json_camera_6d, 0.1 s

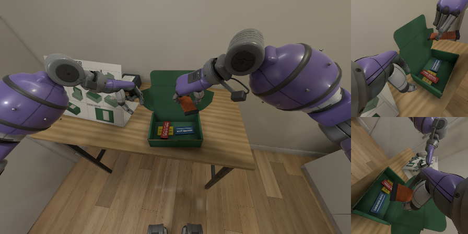R 40 -55 422, 3 35 94, -100 -6 5, 29, tips 15 16 124, 15 76 125, 7 45 63, -10 43 56. L -155 -41 461, 25 72 64, -54 66 -52, 25, tips 15 -19 124, 15 -75 125, 6 -44 74, -10 -40 66. Base. Head 0 50. Camera 1309, 0 -64 -76
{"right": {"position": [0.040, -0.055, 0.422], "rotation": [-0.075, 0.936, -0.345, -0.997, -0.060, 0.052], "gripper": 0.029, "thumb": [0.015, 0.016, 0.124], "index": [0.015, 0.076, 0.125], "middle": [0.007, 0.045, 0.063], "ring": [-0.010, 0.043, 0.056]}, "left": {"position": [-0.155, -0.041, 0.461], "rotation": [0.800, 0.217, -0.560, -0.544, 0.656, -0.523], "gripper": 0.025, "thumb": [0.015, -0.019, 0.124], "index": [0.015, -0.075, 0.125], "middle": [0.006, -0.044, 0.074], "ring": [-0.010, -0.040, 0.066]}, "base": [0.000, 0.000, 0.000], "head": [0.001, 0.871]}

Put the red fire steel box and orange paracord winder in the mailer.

{"right": {"position": [0.040, -0.042, 0.442], "rotation": [-0.134, 0.932, -0.337, -0.990, -0.109, 0.091], "gripper": 0.014, "thumb": [0.015, 0.033, 0.121], "index": [0.017, 0.058, 0.122], "middle": [0.007, 0.045, 0.063], "ring": [-0.010, 0.043, 0.056]}, "left": {"position": [-0.167, -0.052, 0.459], "rotation": [0.844, 0.086, -0.529, -0.423, 0.714, -0.558], "gripper": 0.026, "thumb": [0.015, -0.019, 0.124], "index": [0.015, -0.075, 0.125], "middle": [0.006, -0.044, 0.075], "ring": [-0.010, -0.040, 0.066]}, "base": [0.000, 0.000, 0.000], "head": [0.001, 0.871]}
